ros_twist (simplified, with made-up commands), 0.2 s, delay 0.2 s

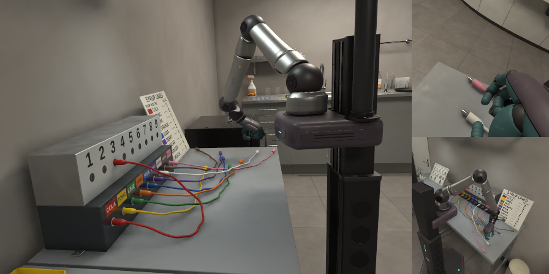R 194 -434 67, -3 -28 -96, -99 12 0, 15, tips 17 26 107, 17 68 107, 7 44 74, -10 40 66, -21 39 60. Base. Camera 319 1025 416, 7 -97 -21, -100 -6 -7

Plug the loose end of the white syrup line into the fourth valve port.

twist: {linear: {x: 0.002, y: 0.003, z: -0.035}, angular: {x: -0.02, y: 0.01, z: -0.10}}
gripper: {position: 0.015}
thumb: {thumb_x: 0.000, thumb_y: 0.000, thumb_z: 0.000}
index: {index_x: 0.000, index_y: 0.000, index_z: 0.000}
middle: {middle_x: 0.000, middle_y: 0.000, middle_z: 0.000}
ring: {ring_x: 0.000, ring_y: 0.000, ring_z: 0.000}
little: {little_x: 0.000, little_y: 0.000, little_z: 0.000}
cmd_vel: {linear: {x: 0.000, y: 0.000}, angular: {z: 0.00}}
